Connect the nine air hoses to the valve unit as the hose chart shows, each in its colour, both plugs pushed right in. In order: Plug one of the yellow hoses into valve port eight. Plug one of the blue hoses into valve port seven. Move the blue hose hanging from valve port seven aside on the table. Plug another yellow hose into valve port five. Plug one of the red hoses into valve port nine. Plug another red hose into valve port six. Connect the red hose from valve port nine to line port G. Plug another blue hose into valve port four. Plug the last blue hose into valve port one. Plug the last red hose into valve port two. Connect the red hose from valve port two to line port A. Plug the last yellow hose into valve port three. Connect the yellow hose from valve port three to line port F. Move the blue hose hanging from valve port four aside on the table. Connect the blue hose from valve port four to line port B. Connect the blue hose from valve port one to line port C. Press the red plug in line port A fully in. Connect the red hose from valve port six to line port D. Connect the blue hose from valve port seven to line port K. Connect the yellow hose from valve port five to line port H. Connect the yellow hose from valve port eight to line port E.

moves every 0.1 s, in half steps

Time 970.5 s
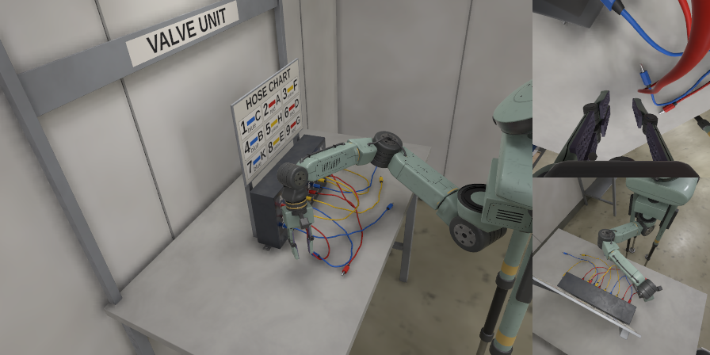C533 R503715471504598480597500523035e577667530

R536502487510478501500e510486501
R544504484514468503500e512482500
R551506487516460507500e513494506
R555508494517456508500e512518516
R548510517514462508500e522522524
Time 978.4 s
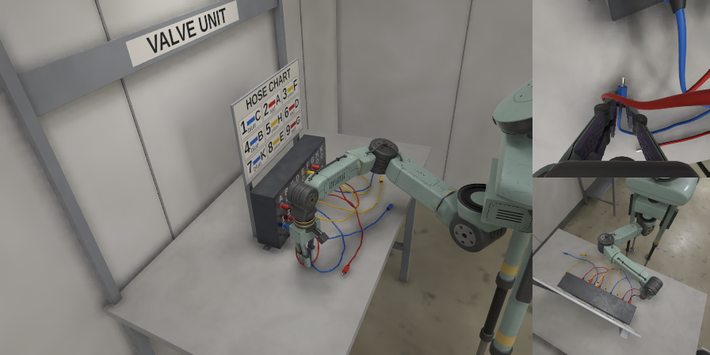C533 R506725473500600501575500566014e575674531

R560460498500498500500
R576460509499494498500
R580458518499488498500
R569448530501482497500e561480525
R554434537501478497500
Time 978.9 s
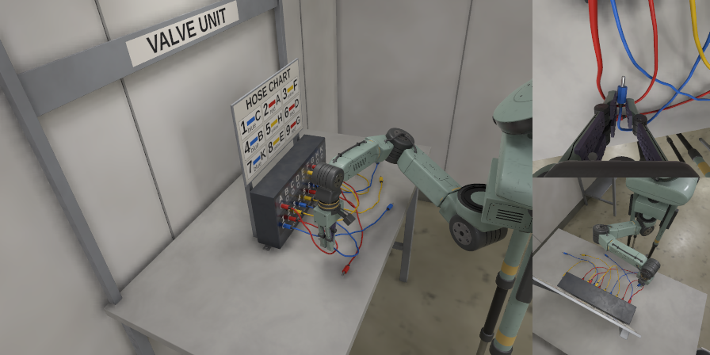C533 R524714477499600501569500572014e589669537

R530422540501474497500
R510416546499472498500
R494418551500472500500
R484426553502472499500e504474491
R462442557502476499500e504458483
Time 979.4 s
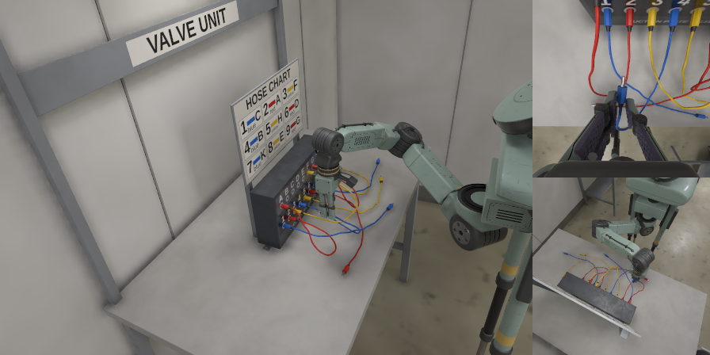C533 R525692491500600500547500588014e595665538

R445464558502482499500e490466480
R435488555501490502500e476490484
R434504546e468504487
R442510536
R453510527
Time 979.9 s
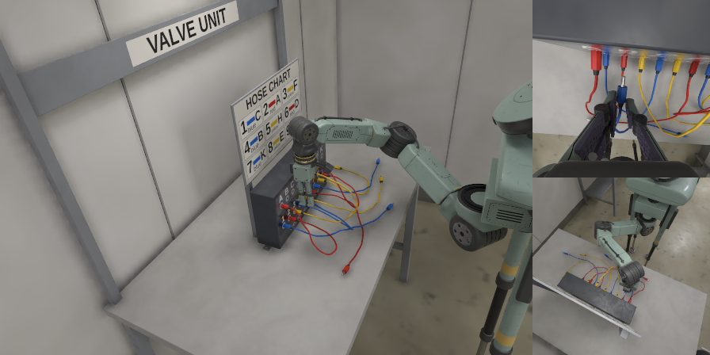C533 R509690503500600500542500591014e588662534

R467508519
R480506513
hold
hold
hold
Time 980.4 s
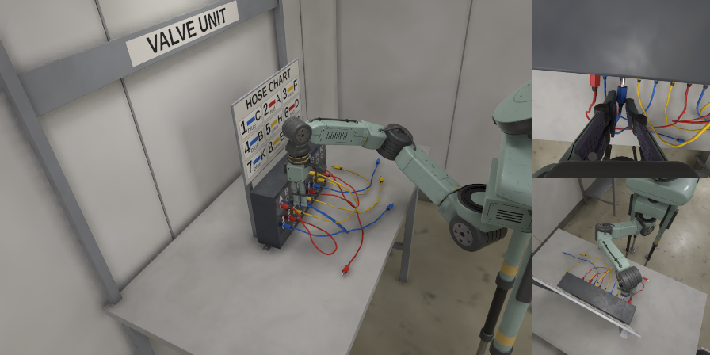C533 R506691505499600501542500591014e585663533

R498500501
R495500503
R492498505
R490498506
R490500506
